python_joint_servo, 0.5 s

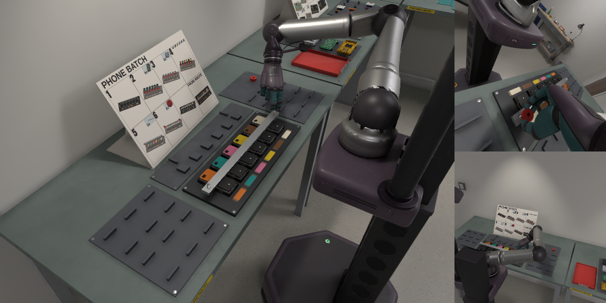R joints 78 72 82 100 -37 88 -105, 386 -120 68, 0 0 -100, -50 87 0, 20, tips 15 28 124, 24 62 126, 6 62 125, -10 43 56, -22 42 51. Torso joints 681. Camera 5 819 737, 39 -64 -67, -85 -52 0
arm.servo_j([1.360, 1.254, 1.434, 1.748, -0.642, 1.529, -1.831])
arm.gripper.move(0.020)
arm.move_thumb(0.015, 0.028, 0.124)
arm.move_index(0.024, 0.062, 0.126)
arm.move_middle(0.006, 0.062, 0.125)
arm.move_ring(-0.010, 0.043, 0.056)
arm.move_little(-0.022, 0.042, 0.051)
torso.move(0.681)

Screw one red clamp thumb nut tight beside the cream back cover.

arm.servo_j([1.359, 1.263, 1.421, 1.751, -0.650, 1.520, -1.835])
arm.gripper.move(0.005)
arm.move_thumb(0.016, 0.046, 0.119)
arm.move_index(0.022, 0.052, 0.122)
arm.move_middle(0.006, 0.056, 0.123)
arm.move_ring(-0.011, 0.043, 0.056)
arm.move_little(-0.021, 0.041, 0.052)
